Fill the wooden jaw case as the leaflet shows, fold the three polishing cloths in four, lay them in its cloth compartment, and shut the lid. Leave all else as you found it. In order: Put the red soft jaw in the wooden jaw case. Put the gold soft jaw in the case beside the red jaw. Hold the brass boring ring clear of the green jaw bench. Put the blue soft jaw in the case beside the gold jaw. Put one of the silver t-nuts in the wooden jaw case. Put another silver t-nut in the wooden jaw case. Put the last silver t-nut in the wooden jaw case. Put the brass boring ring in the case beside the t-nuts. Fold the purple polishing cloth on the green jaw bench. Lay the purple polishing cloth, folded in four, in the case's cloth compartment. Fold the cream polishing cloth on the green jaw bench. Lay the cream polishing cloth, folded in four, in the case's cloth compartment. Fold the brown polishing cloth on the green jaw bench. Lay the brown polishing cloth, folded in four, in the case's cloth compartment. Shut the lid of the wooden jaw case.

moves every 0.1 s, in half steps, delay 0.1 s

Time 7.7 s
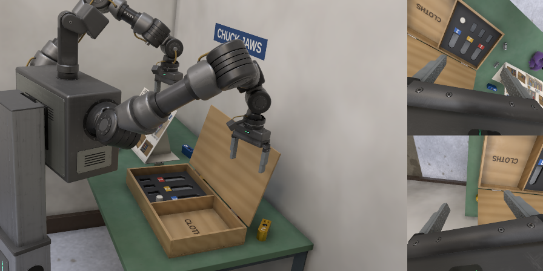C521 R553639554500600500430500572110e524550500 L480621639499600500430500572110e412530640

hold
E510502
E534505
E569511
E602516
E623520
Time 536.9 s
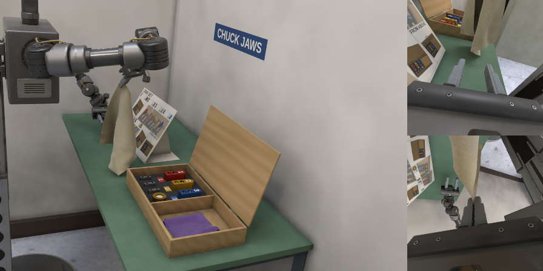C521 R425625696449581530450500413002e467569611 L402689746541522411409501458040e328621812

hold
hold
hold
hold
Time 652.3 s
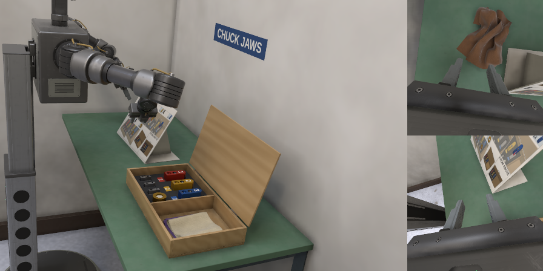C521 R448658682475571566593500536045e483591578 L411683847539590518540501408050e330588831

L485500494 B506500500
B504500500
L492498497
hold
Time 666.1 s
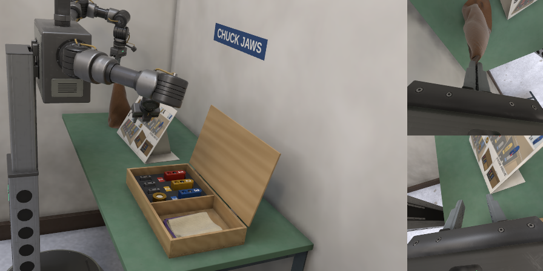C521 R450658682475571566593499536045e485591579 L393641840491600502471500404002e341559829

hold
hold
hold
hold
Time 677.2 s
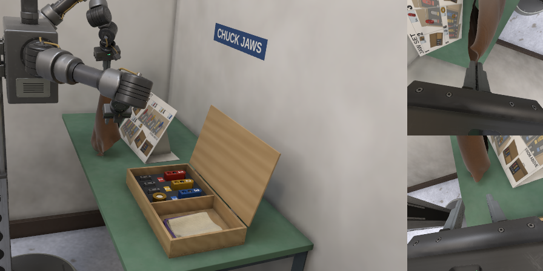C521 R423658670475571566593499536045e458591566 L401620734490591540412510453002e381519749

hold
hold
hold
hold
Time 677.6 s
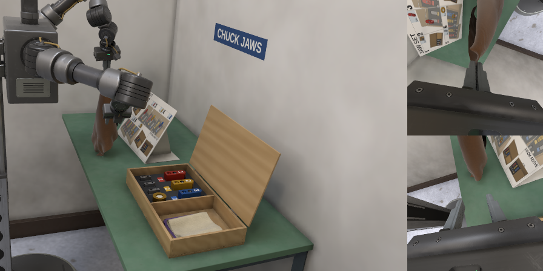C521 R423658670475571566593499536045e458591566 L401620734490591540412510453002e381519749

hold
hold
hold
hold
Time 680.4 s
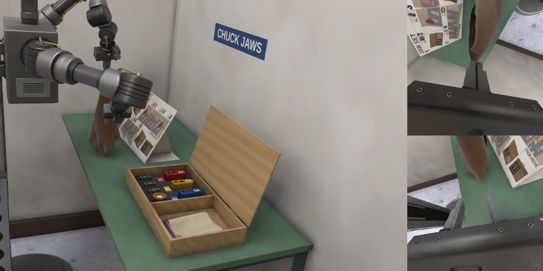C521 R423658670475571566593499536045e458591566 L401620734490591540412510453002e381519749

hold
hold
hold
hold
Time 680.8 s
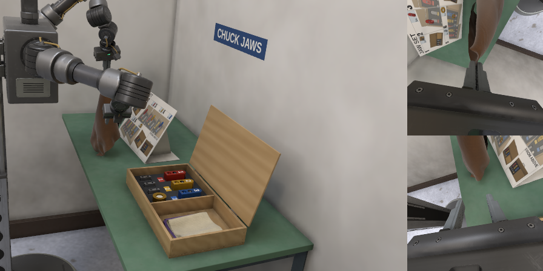C521 R423658670475571566593499536045e458591566 L401620734490591540412510453002e381519749

hold
R499502502502500501495 L502500501500506503500
R499506504 L503498500500512503500e496494492
R497512508504500501500 L503498500500516503500
R497516510506500502500 L503498500500518503500
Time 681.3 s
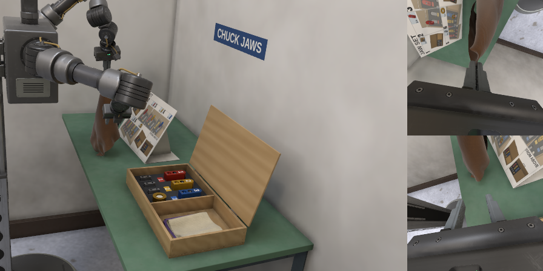C521 R423658670474570566593500536040e458592566 L401620734490591540411509456002e381519748

R495522514508500503500 L502500501499520504500
R494524518509502504500 L504500501499524504500
R493526520512502504500 L504500501499526504500
R493526520512502504500 L504498501499528504500
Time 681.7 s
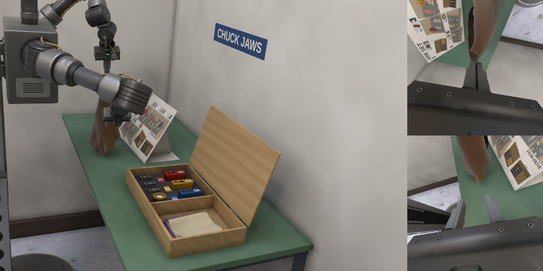C521 R422662673473567569593500536040e457597567 L401620734493591541406507468002e381518748

R494526518510500503500 L503498500498530506500
R494526518510500503500 L503498500498532506500
R494526518512500504500 L504498501498534506500
R494528518512502504500 L506498502498534506500
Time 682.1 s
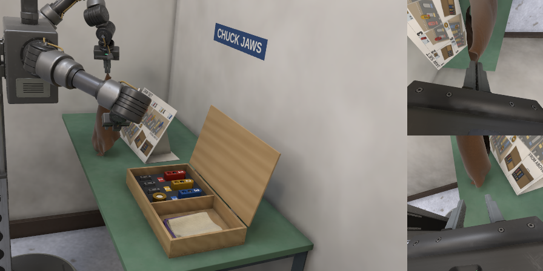C521 R421667676472561574593499536040e456604567 L402620734498591541401503487002e380517748

R494526518512502504500 L507498500498536506500e490492503
R494526518510502503500 L507498500498536506500
R494526518509500504500 L506498499498538506500
R494528518509500504500 L506498499498536506500
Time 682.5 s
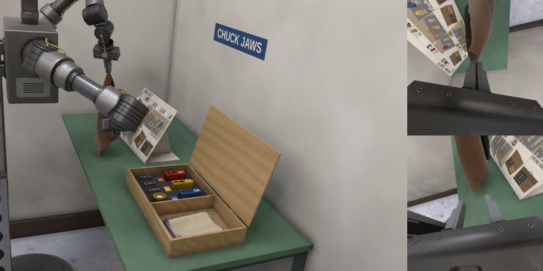C521 R420672680471555579594499535040e455611568 L404619734503592539400500509002e378516749

R494528518511500506500 L504498501498536506500
R494526518512502504500 L506498502500536507500
R494526518512502504500 L504500501501534506500
R494526518510500503500 L506500499499534504500
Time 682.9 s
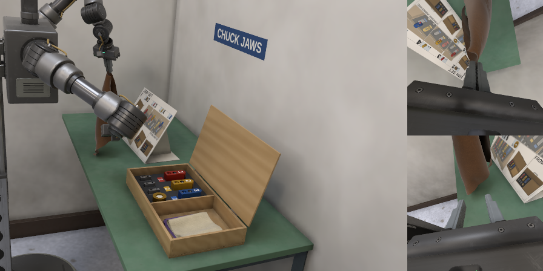C521 R419677683470549582594500535040e453618569 L405619734509593537406496533002e377516752

R494528518510500503500 L504498501499532504500
R494526518510500503500 L504498501498530506500
R492524517509502504500e493526512 L504498501499528504500
R495520514508502503500 L504500501499526504500
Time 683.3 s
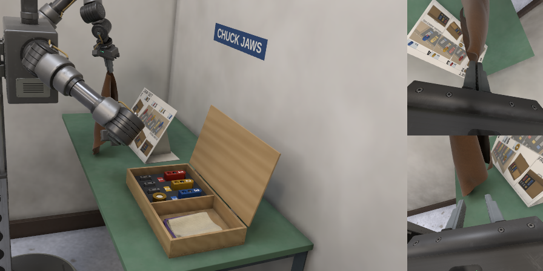C521 R418682686469542585594499534040e451625572 L406619734513593534415493552002e376516755

R498514509506502502500 L504498501499522504500e490498510
R498510506506500502500 L503498500499520504500
L503498500499518502500
L501500498499516502500
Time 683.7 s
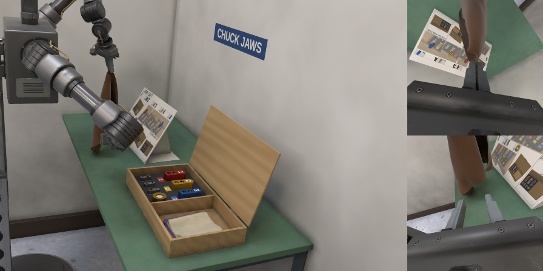C521 R417685688469538587594500534040e450628573 L407619734515594531424491564002e375516757

hold
hold
hold
hold
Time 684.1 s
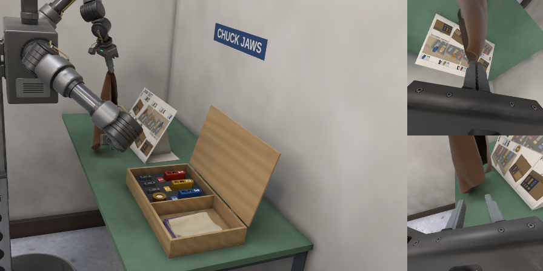C521 R417685689469537587594500534040e450628574 L407619734517594530428491569002e374517758

hold
hold
hold
hold
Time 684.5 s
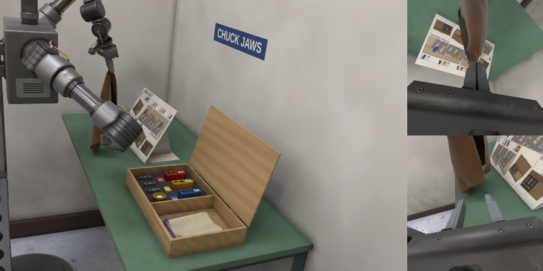C521 R417685688469537587594500534040e450628574 L407619734517594530428491569002e374517758

hold
hold
hold
hold
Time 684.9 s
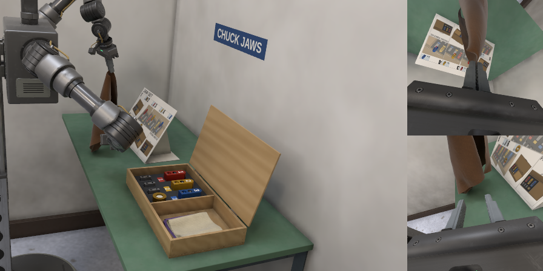C521 R417685689469537587594500534040e450628574 L407619734517594530428491569002e374517758

hold
hold
hold
hold
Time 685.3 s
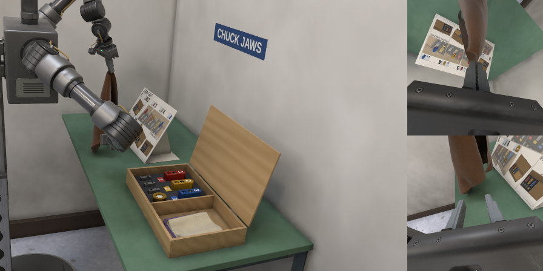C521 R417685689469537587594500534040e450628574 L407619734517594530428491569002e374517758

hold
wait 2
R500498503500500500505
R501496508500502500500
R504494515502504501500
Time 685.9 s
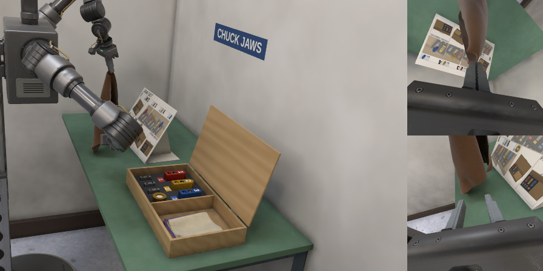C521 R417685689469537587594500534043e450628574 L407619734517594530428491569002e374517758

R506492519502506501500
R506488525504506501500
R507486530504508501500
R508486533506508502500
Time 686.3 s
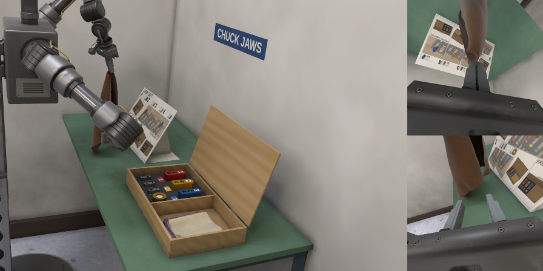C521 R418684692471536589595500531045e450629575 L407619734517594530428491569002e374517758

R509486534506510502500
R511484533506510502500
R511484533504510501500
R512484534504510501500
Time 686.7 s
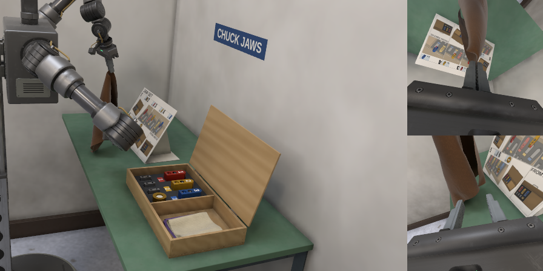C521 R420681698476532591597500526045e450632579 L407619734517594530428491569002e374517758

R509486534504508501500
R509486534506508502500
R511484533506510502500
R509484532506510502500
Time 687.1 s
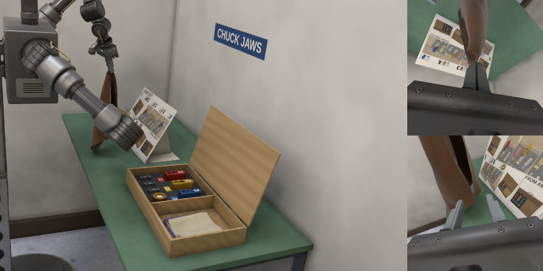C521 R422678705481529594598500520045e450634583 L407619734517594530428491569002e374517758

R509484532504508501500
R508486529504508501500
R506488525504506501500
R505492516503506500500
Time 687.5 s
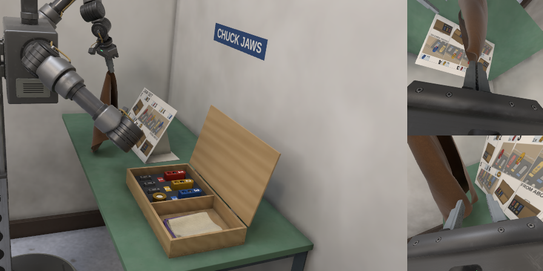C521 R424675710486526595599500515045e450637586 L407619734517594530428491569002e374517758

R504494511
hold
hold
R499500502
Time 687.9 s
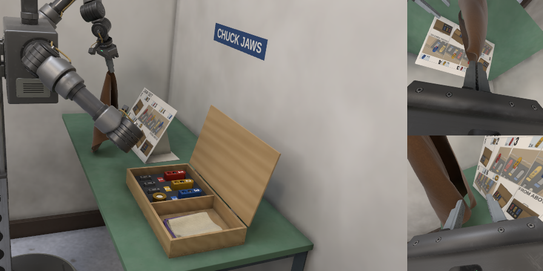C521 R425674713488525596599500512045e449638588 L407619734517594530428491569002e374517758

hold
hold
hold
R499500502502502501500
R499500504
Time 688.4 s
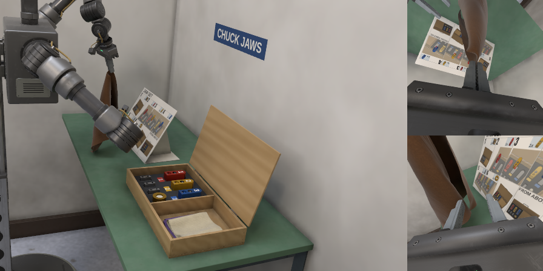C521 R425674713489525596599500512045e449638588 L407619734517594530428491569002e374517758

R496498509500504500500
R495498514500506500500
R492498517500508500500
R494498521500508500500e494512521
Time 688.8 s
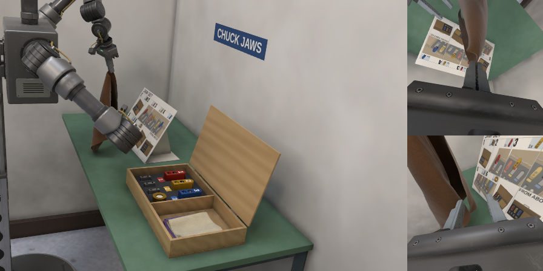C521 R424674715491524597600501509045e449639590 L407619734517594530428491569002e374517758

R493496522501508498500e496512525
R494498525500508500500
R495500524500508500500
R496500525500508500500
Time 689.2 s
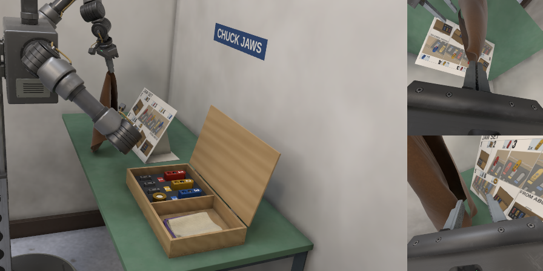C521 R423674719496524597600500504045e448642593 L407619734517594530428491569002e374517758

R498502523500506500500
R496502525500506500500
R499500524500506500500
R499502524500506500500
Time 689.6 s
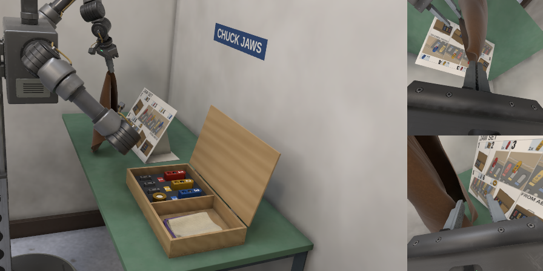C521 R422674724501524597600500499045e446645599 L407619734517594530428491569002e374517758

R500502523
R500502520500504500500
R499500514
R498500509
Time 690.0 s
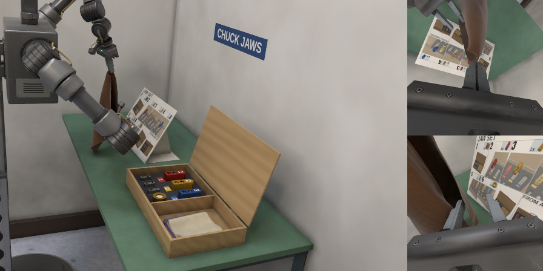C521 R422674728503524597600500497045e445647603 L407619734517594530428491569002e374517758

R499500504500502500500
R499500502
hold
hold
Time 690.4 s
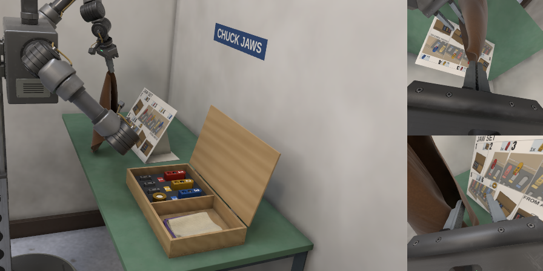C521 R422674729504524597600500496045e444647603 L407619734517594530428491569002e374517758

R500504500500500500487
R498506499
R498512499500502500500
R498516499500504500500
R497522500500506500500
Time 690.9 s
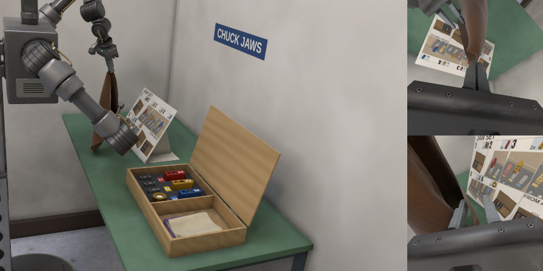C521 R422676729505524597600500495032e443649603 L407619734517594530428491569002e374517758

R497524500501506498500
R497526500500506500500
R498526499500506500500
R498526499500506500500
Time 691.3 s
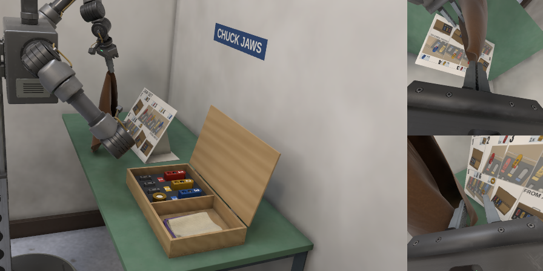C521 R422680729508524597600500492032e440651604 L407619734517594530428491569002e374517758

R497526498500506500500
R498526499500506500500
R497526500500506500500
R497522500500506500500
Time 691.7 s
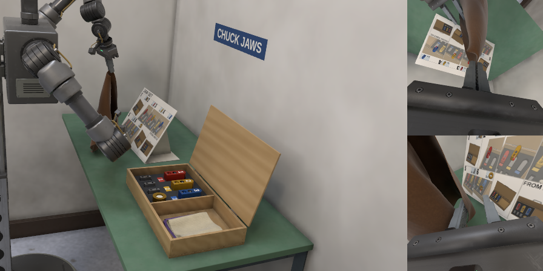C521 R421685728512524596599500488032e437655604 L407619734517594530428491569002e374517758

R498520499500506500500
R498514499
R500510500
R500506500500502500500
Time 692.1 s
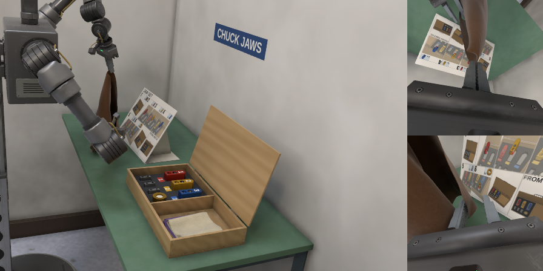C521 R421689728515524596599500485032e434658604 L407619734517594530428491569002e374517758

hold
hold
hold
hold
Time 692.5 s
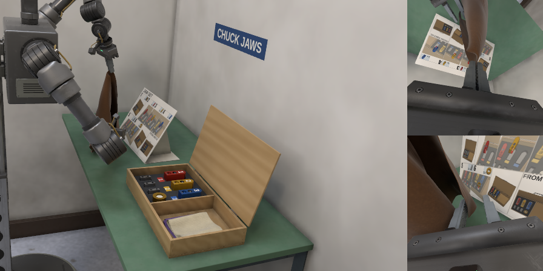C521 R421689728516524596599500484032e433658604 L407619734517594530428491569002e374517758

hold
hold
hold
hold
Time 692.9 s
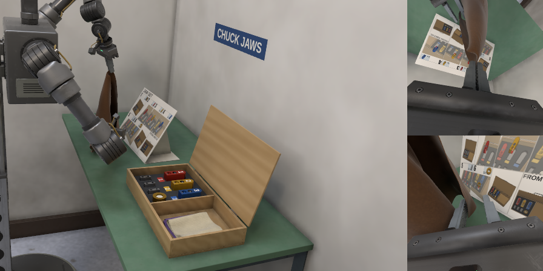C521 R421689728515524596599500484032e433658604 L407619734517594530428491569002e374517758

hold
R497500500500500500468
R494500501
R492500501
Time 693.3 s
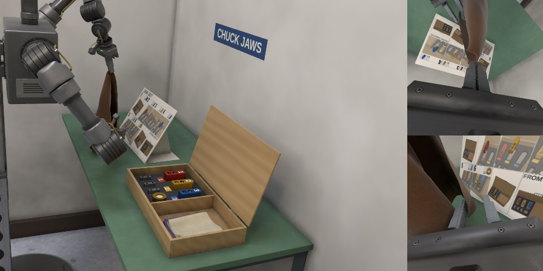C521 R421689728515524596599500484032e433659604 L407619734517594530428491569002e374517758

R490500500
R490502500
R492502501
hold
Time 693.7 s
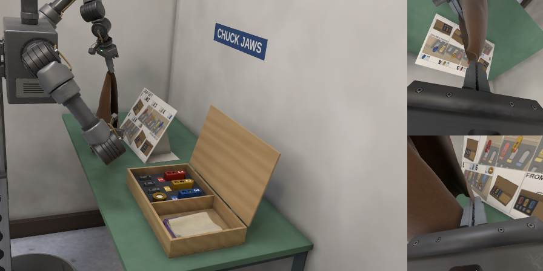C521 R419689729515524596599500484002e432659605 L407619734517594530428491569002e374517758

hold
hold
hold
hold
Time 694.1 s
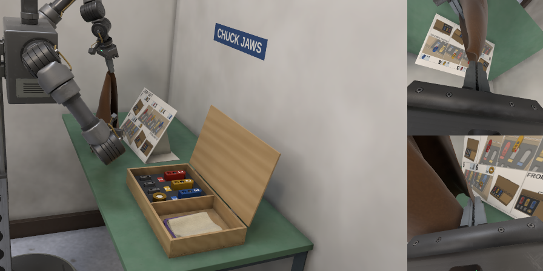C521 R419690729515524596599500484002e432659605 L407619734517594530428491569002e374517758

hold
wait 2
R499498494497498500500 L497498500500502503500
R498496489494496501500 L496498502
R499494484493494502500 L493498502499502504500
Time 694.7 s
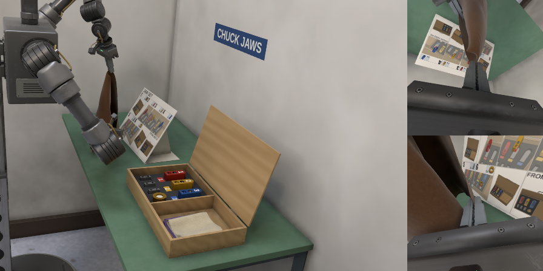C521 R419689728515525596599500484002e432659605 L406619734516594530429490569002e374517758

R499492482493494502500 L493500502499502504500
R500492480492494504500 L492500501499504504500
R497492478489492504500 L492500501499504504500
R498490479489490504500 L490500503501504506500
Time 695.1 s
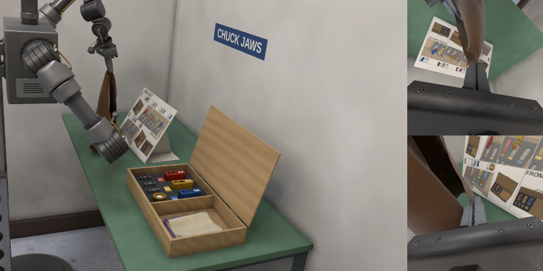C521 R419688725511530595599502488002e436656602 L405619734514595529430489571002e373517759

R498490476489490504500 L490500503500504507500
R498488476489490504500e535460486 L490500503500504507500
R498490473486490505500 L489502502498504506500
R497486470486490505500 L488502503500504507500
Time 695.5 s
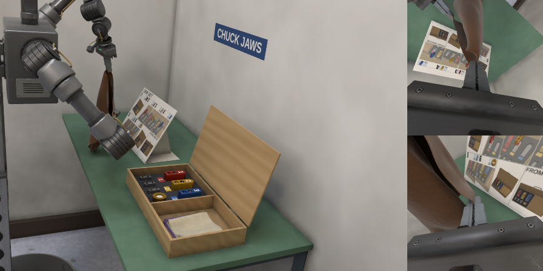C521 R418686720504536593600504494002e441650599 L404619735511595528432486572002e373517761

R498486469485490506500 L488502503500504507500
R497484468485488506500 L488502503498504509500
R497484468485488506500 L489502502498506509500
R497482468484486508500 L487504500498506509500
